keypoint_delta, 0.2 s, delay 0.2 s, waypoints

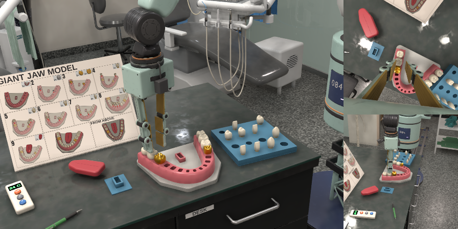R -88 590 1017, 0 100 0, 73 0 68, 36. Base. Camera 689, -3 45 89, 100 6 0

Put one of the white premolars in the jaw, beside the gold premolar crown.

R588491546521501487482500514 B500500500
